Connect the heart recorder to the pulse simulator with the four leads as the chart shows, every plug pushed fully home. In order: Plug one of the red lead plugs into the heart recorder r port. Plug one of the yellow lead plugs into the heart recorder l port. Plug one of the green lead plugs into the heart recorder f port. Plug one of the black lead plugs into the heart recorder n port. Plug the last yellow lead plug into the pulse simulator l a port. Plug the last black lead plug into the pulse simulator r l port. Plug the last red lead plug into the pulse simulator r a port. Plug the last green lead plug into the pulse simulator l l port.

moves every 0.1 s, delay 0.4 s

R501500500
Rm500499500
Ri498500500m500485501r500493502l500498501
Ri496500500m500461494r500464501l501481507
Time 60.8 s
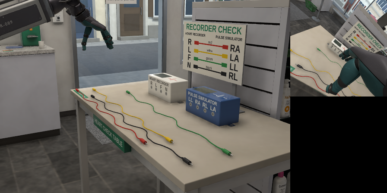C516 R450545597500600500589500545093t515490622i521603619m504605623r487605619l472601598e409503567

Ri495500500m501443477r501442485l504457503
Rm502450466r503440464l509440482
Rm502471471r504463462l509453467
Rr503485473l507475471
Rm501497494r501496488l502495487
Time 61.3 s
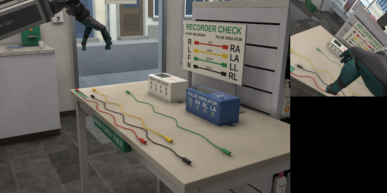C516 R450545598500600500589500545085t515490622i518603619m504577621r487582623l472590604e409503567

Rr500498494l502498494
R498500506501500501500t500504500i499497501r500499497l501499497
R493500517502500501500t500508500i499494502
R486500531504500502500t500510500i500491503
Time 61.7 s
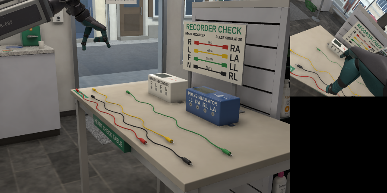C516 R450545598500600500589500545065t515490622i516603619m506537589r491532582l481533575e409503567

R480501542505500503500t500510499i500490502
R475505548506500503500t500510496i500490497
R473511549506501503500t500511489i500490491
R473521546506501503500t500510487i500490486
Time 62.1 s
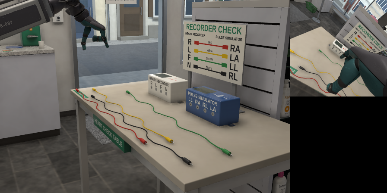C516 R448545603499600502589500545057t515496622i515599620m507536587r491531579l481532571e408503569

R474531541506500503500t501509489i501490487
R477541535505500503500t501509493i501490492
R478548531505500503500t502510495i502490497
R479550527504500503500t501510497i501491499
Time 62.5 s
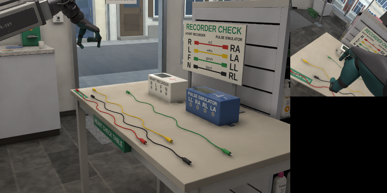C516 R438548623496599510590500544035t515510615i515585616m507536587r491531578l481532571e402504583

R479551523504500502500t501510499i501495500
R481553521504500502500t500503499i500495499
R482556520504500502500t500501500i500496500
R483554518
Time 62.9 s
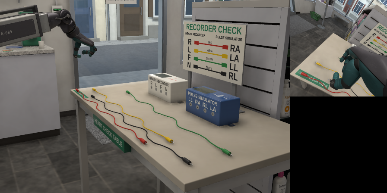C516 R427569640491598516590501544015t517523605i517571605m507536587r491531578l481532571e394522595

R485548515502500501500t500502500
R488537512502500501500t500501499i500497499m500500499r500500499
R493527508502500501500t501508497i502491496m500499496r500499497l501500497
R496516504t500502500i500500499m499500500r500500499l501500500
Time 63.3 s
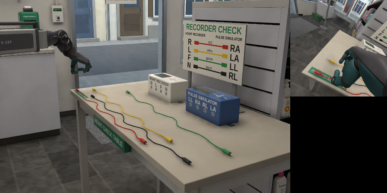C516 R419589649490597520590500544009t517527604i518566605m507536587r491531578l481532571e390536600

R499507500i499503501m500500501
Ri499505502
R501500499
R501500500
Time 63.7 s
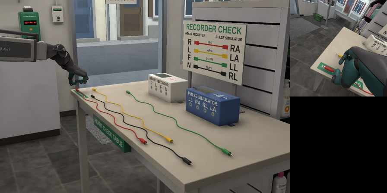C516 R414604654489597523590500544000t518533603i519560603m506536585r491531577l482532569e386552605

R500503502
R499507505501498500500
R498511507
R497514508500498500500
R497514508500498500500
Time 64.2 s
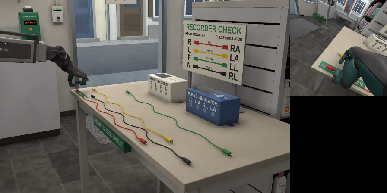C516 R414604654489597523590500544005t517531604i518565605m507536587r491531578l482532570e386552605

R498512506
R499509503t500504500i500496499
R500507501t500505500
R501504500i501495499
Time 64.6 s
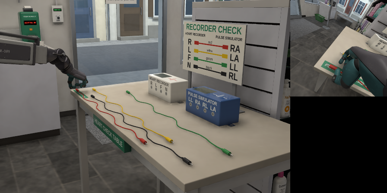C516 R413609657488597523589500546005t517531604i518565605m507536587r491531578l482532570e385557608

Ri501496499
Ri501496499
Rt500498500i500499500
Rt500501499i500497499m500499498r500499498l501500498
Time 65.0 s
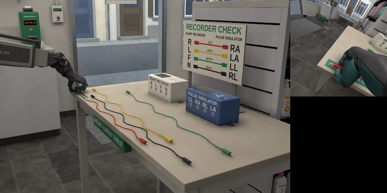C516 R412613658488597523588499547000t517534604i518562604m507536587r491531578l482532570e385559608

Rt501504497i501495497m500498496r500499496l502499496
R501498499m500498496r500499496
R501493499t500505498i501494497m500498496r500499496l502499496
R504486499t499503500i500496499m500498496r500499496l501499496
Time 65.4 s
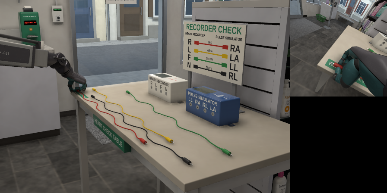C516 R412613658488597523588500547000t518535604i519559604m507536587r491531578l482532570e385559608

R507479499t499502500i500497499m500499496r500499496
R511476499t500502499m500499496r500499496l501500498
R515477499r500499496
R514484499m500500497r500500497l500501499
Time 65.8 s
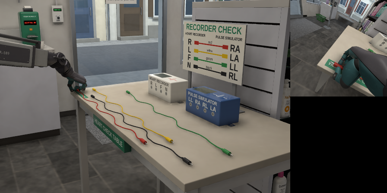C516 R412612658488597523588500547000t518536603i519558603m507534582r492530574l483531566e385558608

hold
hold
R501500499
hold
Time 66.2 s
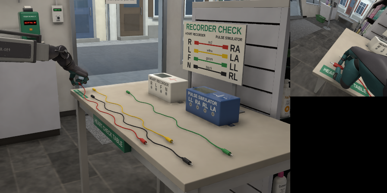C516 R416603658488597523588500547000t518536604i519558604m507533578r492529570l483530562e388551608

hold
R502500499
hold
hold
R503499500
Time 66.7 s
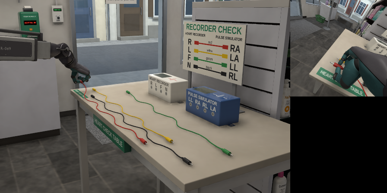C516 R418601658488597523588500547000t518536604i519558604m507533576r492529569l483531561e390550608

R510498501499504502500
R520497502499509503500
R531496504498514504500
R538495505498518505500
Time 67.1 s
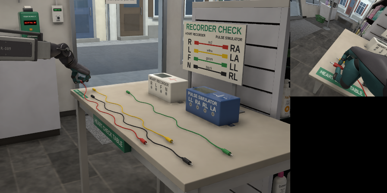C516 R418601657488597523588500547000t518536604i519558604m507533576r492529569l483531561e390550608

R544494505498521506500r500500498
R547493504498523507500t500503498i501496498m500500499r500500497l501500500
R547493502499524507500t500504497i501495497m500500497l501500499
R546495499499524507500t500505497i501494497m500500496r500500496l501500498
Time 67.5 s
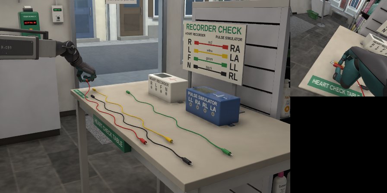C516 R429599659487596523595506530000t518536604i519558604m507533576r492529569l483531561e398547613

R544496495500524507500m500500496l501500498
R542497491500524507500t501506496i502493496r500500496l501500498
R540498485501524507500
R539499480502524507500m500500499
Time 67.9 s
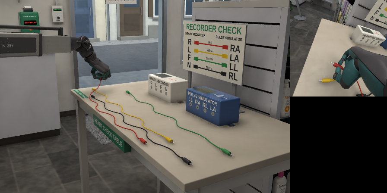C516 R446597659485595527599516501000t518537604i519558604m507533574r492529568l483531560e411544620

R537500474502524507500
R536501470503523506500t500505497i500494497
R535502466504523506500i500494496
R535504465504524506500
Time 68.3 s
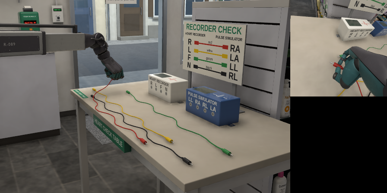C516 R465596653485593535589528463000t518537604i520558604m507533571r493529564l483531557e431541623

R537507470504524506500i501494497
R539509478504523505500
R538512490504519504500t500506496
R534514501503515502500
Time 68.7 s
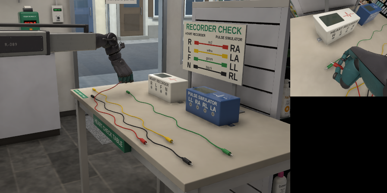C516 R480597639491589544568538438000t518537604i519558604m507533570r493529564l483531557e445541614

R526512507502510501500i500493496
R517508508502506501500
R508504505
R503501501t500503498i501496498r499500498
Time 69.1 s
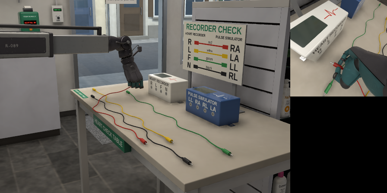C516 R495601634499586551546546424000t518537604i520558604m507533570r493529564l483531557e461544612

Rt500501499i501497499m500500501r499501499l500500501
Rm500500503r499501500l500500503
Rm500500504r500501502l501500504
Ri500496498
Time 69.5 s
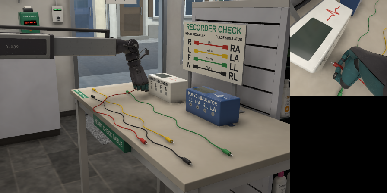C516 R500604637501585553541548422000t518537604i519558604m507533570r492529564l483531557e465547615

R500499500
hold
R500500500
Rm500500502r499500500l500501502
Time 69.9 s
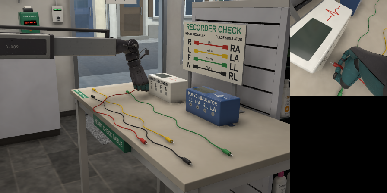C516 R500604637501585553541547422000t518537604i519559605m507533574r492530567l483531560e465547614

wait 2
R506500501
R511500503
R511500503i501497498
R507500502m500501501r500499500l501500502
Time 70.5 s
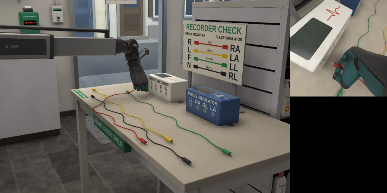C516 R500604637501585553542547422000t518536604i519559605m507533576r492530568l483531561e465547615

R504500502
R504500501t500501499
hold
hold
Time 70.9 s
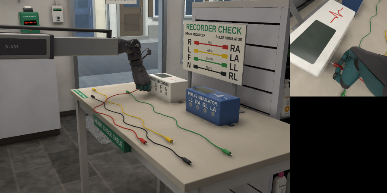C516 R503604638501585552541547422000t518536604i519559605m507533576r492530568l482531561e468547616

R501499500
hold
Rt500502499i500496498m500500501r500501500l501500502
R501500500t501506497i501493496r500501499l501500501
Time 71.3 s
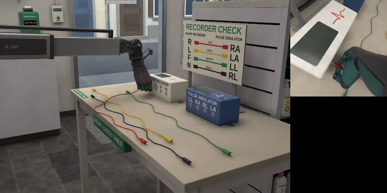C516 R504604638501585553541547422000t518536604i519559604m507534577r492529570l483531562e469547616

R501500501t501508495i502490494m500499498r500500497l501500499
Rm500499496r500499496l501500497
R503500501t501511494i502489493m500499496r500499496l501500497
R504499502t501513492i502488492m500500496r500500496l501500497
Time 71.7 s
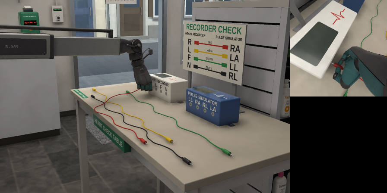C516 R504604638501585553542547422000t518537604i519559604m507534577r492530570l483531562e469547616

R505499502t502515490i502486490m500500497r500500496
R505499503t502517488i502485489m500500497
R506499503t503519487i503484488
R507500503t504519486i504483488r499500498
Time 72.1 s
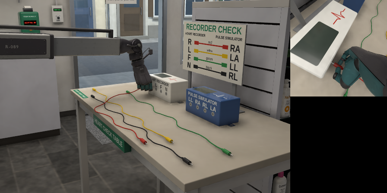C516 R504604639501585553541547422000t518537604i520557604m507533574r492529567l483531560e470547617

R507501503
R506501504t504519485
R506500504
R506500504
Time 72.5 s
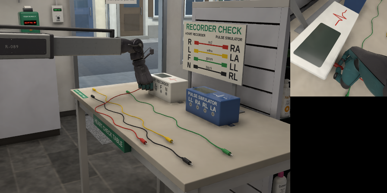C516 R506603640501585552541547422000t517537604i520557603m507533570r493529565l483531557e471547618

R507500504
R507501504t504518486i504482486
R507501504
hold
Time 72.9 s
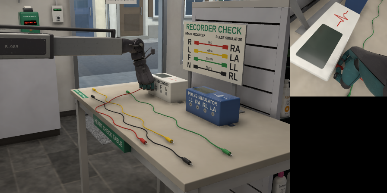C516 R507603640501585552541547422000t516538604i519557603m507533570r492529564l483531557e472547618

hold
R503501502t503510494i502490494r500500499l501500500
R500501501t501500500i499500500r500500499l499500500
R499501500t500499500i500501500r499500500l500500501
R498499500r499500500l501500500
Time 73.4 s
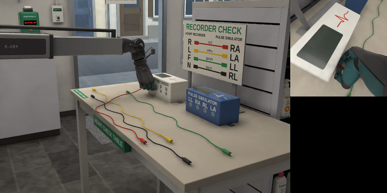C516 R507603640501585553541547422000t515538604i519557603m507533570r492529564l483531557e473547619

R494489497499499500500t500499499i500501500r500500501l501500500
R487478495499496500500t500498499r501500500
R475476496497489498500t500495501i499504500m500500501l500500501
R467482500495481497500t501494501i499505501m500501508r500500504l500500502
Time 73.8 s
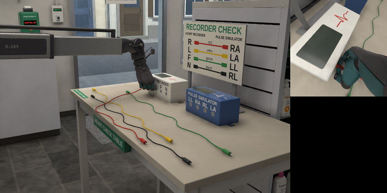C516 R507603640501585553541547422000t515537604i519559603m507533570r492529564l482531557e472546618

R465491505494476495500m500501506r499502509l500501508
R467499508494474494500t502498500m499502511l500500506
R467504510495474494500m499502506r499502508l500501509
R466504510496473494500m499502505l500501507
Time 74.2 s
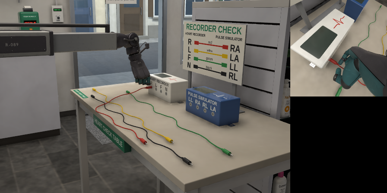C516 R499596639497587550551544426000t515533604i518562604m507533571r493529565l483530557e466540617

R465503509497473493500m500501503r500501503
R465502509497473492500m500501503
R466502509498474492500m500501503l500501502
R466504510499474493500m500501503
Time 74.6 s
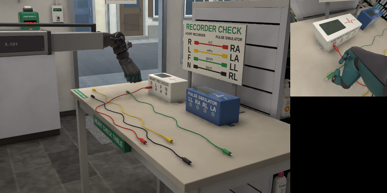C516 R484595643488591539578533447004t517530604i518565605m506534581r491531575l482531566e450540618

R464505510500474492500
R462505511501474492500
R459505511501473492500
R458507511502474493500
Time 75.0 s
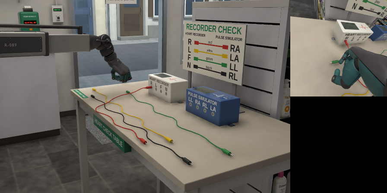C516 R467597648485595528597520485005t518530604i518565605m506536585r492532578l482532570e431543615

R459509511503476494500
R464510510503479495500
R471509508502484496500
R479506505502489498500
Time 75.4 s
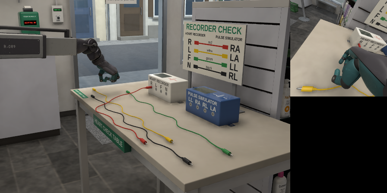C516 R453599653487596523598509519005t518530604i518565605m506536586r492532578l482532570e420546613

R489503502502495499500
R497501500501498500500
hold
hold
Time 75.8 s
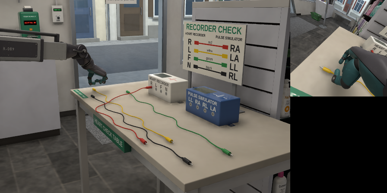C516 R438603657488597522589501545005t518530604i518565605m506536586r492532578l482532570e408551610

hold
hold
R499505502500501501500
R497511504500502501500
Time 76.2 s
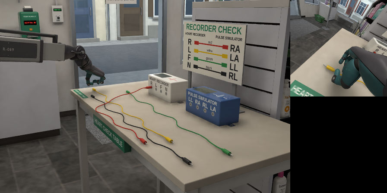C516 R436603658488597523588500548005t518530604i518565605m506536586r492532578l482532570e406552609

R496515506500502500500
R497515507500502500500
R498514505
R499512503t500502500i500499500
R500508501t500505500i501496500
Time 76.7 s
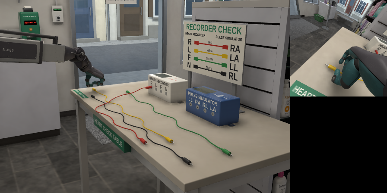C516 R435607659488597523589500546005t518530604i518565605m506536586r492532578l482532570e405555611

R500505500
Ri501495499
Rt500502500i500495499
R501501500i500495499
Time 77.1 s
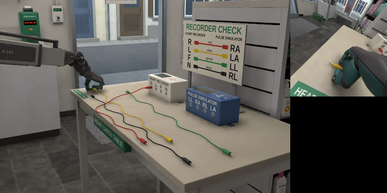C516 R434612661488596523589500545002t518532604i518563605m506536586r492532578l482532570e404559613

Rt500499499i500499499
Rt500502498i500497498m500499498r500499497l501500498
Rt500505497i501495497m500498496r500499496l501499496
R501497499i501495497m500498496r500499496l502499496
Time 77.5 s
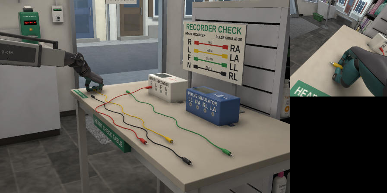C516 R434613661488596523589500545000t518535604i519559604m506536586r492532578l482532570e404560613

R502492499t500506497i501493496m500498496r500499496l502499496
R505484498t500504498i501495497m500498496r500499496l501500496
R508478498t500502499i500497498m500499496r500499496l501499496
R512476497m500499496r500499496l500500497
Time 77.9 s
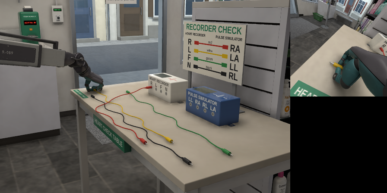C516 R434612661488597523589500545000t518536603i519558604m507534583r492531575l483531566e404559613

R515479496m500500497r500499496
R511487496m500500497
hold
R501499500
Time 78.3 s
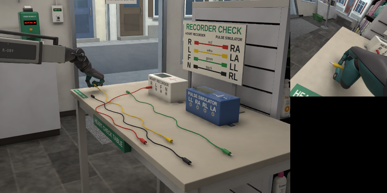C516 R437604660488597523589500545000t518536604i519559604m507533578r492529571l484530562e406553612

hold
hold
hold
R509498498499505501500
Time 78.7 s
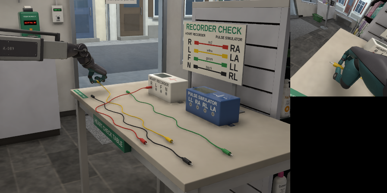C516 R439601659488596523589500545000t518537604i519559604m507533576r492529569l483531560e408550611

R518496496499510503500
R528494494498516505500
R534493491498520506500
R539493488498524507500i501495498r500501498l500500501
R541494485498526508500t500503498m500500499
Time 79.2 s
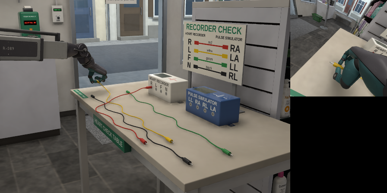C516 R440601659488597523590501543000t518537604i519559604m507533576r492529569l483531560e409550612

R541495482498526508500i501494498m500500497r500500497l501500499
R540495479499526508500t500504498i501494497m500500496r500500496l501500498
R538496475500527508500t500505497i501493496
R536498471501527508500t501506496m500500497r499500496l501500498
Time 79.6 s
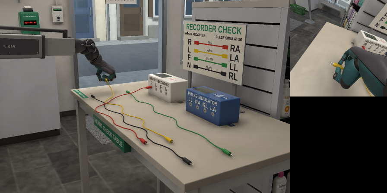C516 R455598654486596525599512512000t518537604i519558604m507533576r492529568l483531560e422545615

R534500468502526507500
R533502464503526507500
R531502464503526507500
R531502465504527507500
